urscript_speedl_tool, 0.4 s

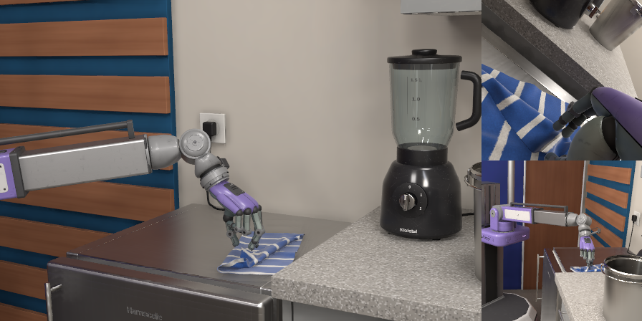R -2 439 1454, 0 100 1, 85 0 -53, 28, tips 15 26 122, 23 69 123, 6 69 123, -8 32 79, -18 32 71. Camera 1332, 0 18 98, 100 2 0

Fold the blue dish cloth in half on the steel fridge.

speedl(in_tool([0.001, 0.002, 0.050, 0.00, 0.01, 0.28]), a=5)
rq_move(178)
set_thumb([0.000, 0.000, 0.000])
set_index([0.000, 0.000, 0.000])
set_middle([0.000, 0.000, 0.000])
set_ring([0.000, 0.000, 0.000])
set_little([0.000, 0.000, 0.000])
